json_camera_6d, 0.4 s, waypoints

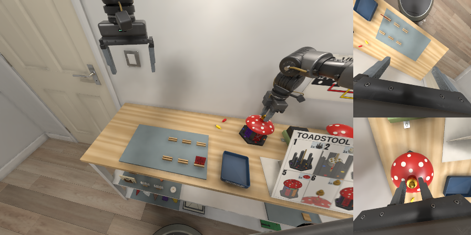R 455 -6 678, 0 72 70, -10 70 -71, 33. L -135 -154 413, 0 72 70, -99 9 -9, 110. Base. Camera 629, 0 -72 -70
{"right": {"position": [0.455, -0.006, 0.678], "rotation": [0.995, 0.068, -0.068, -0.096, 0.695, -0.712], "gripper": 0.033}, "left": {"position": [-0.135, -0.154, 0.413], "rotation": [0.128, 0.691, -0.711, -0.992, 0.089, -0.092], "gripper": 0.110}, "base": [0.000, 0.000, 0.000]}

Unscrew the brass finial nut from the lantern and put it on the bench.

{"right": {"position": [0.455, -0.006, 0.677], "rotation": [0.996, 0.066, -0.066, -0.094, 0.696, -0.712], "gripper": 0.000}, "left": {"position": [-0.135, -0.154, 0.413], "rotation": [0.128, 0.691, -0.711, -0.992, 0.090, -0.092], "gripper": 0.110}, "base": [0.000, 0.000, -0.001]}
